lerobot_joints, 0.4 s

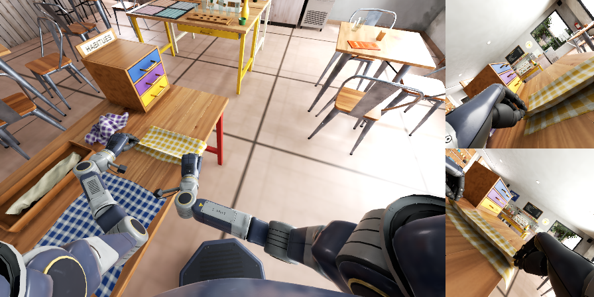R joints -34 17 -31 71 -67 -66 88, 492 96 39, 61 -3 -79, 79 -4 61, 0, tips 16 48 124, 23 54 127, 3 46 125, -13 47 122, -28 49 109. L joints 24 26 18 57 69 -57 -89, 622 361 38, 58 -20 -79, -75 25 -61, 0, tips 16 -50 122, 25 -55 126, 4 -46 123, -12 -43 120, -28 -49 109. Torso joints 590. Base. Head -6 54. Camera 105 -6 661, 58 -6 -81, -10 -100 0
{"right_j1.pos": -34.1, "right_j2.pos": 16.7, "right_j3.pos": -31.4, "right_j4.pos": 71.0, "right_j5.pos": -67.0, "right_j6.pos": -66.3, "right_j7.pos": 88.3, "right_grip.pos": 0, "right_thumb_x.pos": 15.7, "right_thumb_y.pos": 48.2, "right_thumb_z.pos": 124.1, "right_index_x.pos": 23.0, "right_index_y.pos": 53.8, "right_index_z.pos": 126.7, "right_middle_x.pos": 2.6, "right_middle_y.pos": 46.3, "right_middle_z.pos": 125.3, "right_ring_x.pos": -12.6, "right_ring_y.pos": 47.2, "right_ring_z.pos": 121.9, "right_little_x.pos": -27.7, "right_little_y.pos": 48.7, "right_little_z.pos": 108.7, "left_j1.pos": 24.0, "left_j2.pos": 26.4, "left_j3.pos": 17.9, "left_j4.pos": 57.0, "left_j5.pos": 69.1, "left_j6.pos": -56.9, "left_j7.pos": -89.4, "left_grip.pos": 0, "left_thumb_x.pos": 16.3, "left_thumb_y.pos": -50.4, "left_thumb_z.pos": 122.5, "left_index_x.pos": 24.6, "left_index_y.pos": -55.5, "left_index_z.pos": 126.0, "left_middle_x.pos": 3.8, "left_middle_y.pos": -45.7, "left_middle_z.pos": 122.9, "left_ring_x.pos": -11.9, "left_ring_y.pos": -43.2, "left_ring_z.pos": 120.2, "left_little_x.pos": -27.6, "left_little_y.pos": -48.7, "left_little_z.pos": 109.1, "t1.pos": 590.1, "forward.pos": 0.0, "left.pos": 0.0, "turn_left.pos": 0.0, "pan.pos": -5.6, "tilt.pos": 54.4}

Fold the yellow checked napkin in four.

{"right_j1.pos": -34.6, "right_j2.pos": 16.6, "right_j3.pos": -31.6, "right_j4.pos": 70.3, "right_j5.pos": -67.1, "right_j6.pos": -66.6, "right_j7.pos": 89.1, "right_grip.pos": 0, "right_thumb_x.pos": 19.0, "right_thumb_y.pos": 75.1, "right_thumb_z.pos": 110.2, "right_index_x.pos": 18.4, "right_index_y.pos": 31.4, "right_index_z.pos": 116.7, "right_middle_x.pos": 5.1, "right_middle_y.pos": 38.9, "right_middle_z.pos": 120.4, "right_ring_x.pos": -12.6, "right_ring_y.pos": 47.1, "right_ring_z.pos": 121.9, "right_little_x.pos": -27.6, "right_little_y.pos": 48.6, "right_little_z.pos": 108.7, "left_j1.pos": 24.4, "left_j2.pos": 26.1, "left_j3.pos": 18.1, "left_j4.pos": 56.6, "left_j5.pos": 69.6, "left_j6.pos": -57.3, "left_j7.pos": -90.5, "left_grip.pos": 0, "left_thumb_x.pos": 18.5, "left_thumb_y.pos": -71.6, "left_thumb_z.pos": 111.2, "left_index_x.pos": 19.5, "left_index_y.pos": -39.7, "left_index_z.pos": 118.8, "left_middle_x.pos": 4.8, "left_middle_y.pos": -42.3, "left_middle_z.pos": 120.9, "left_ring_x.pos": -11.9, "left_ring_y.pos": -43.2, "left_ring_z.pos": 120.2, "left_little_x.pos": -27.5, "left_little_y.pos": -48.7, "left_little_z.pos": 109.1, "t1.pos": 590.1, "forward.pos": 0.0, "left.pos": 0.1, "turn_left.pos": 0.0, "pan.pos": -5.6, "tilt.pos": 54.4}
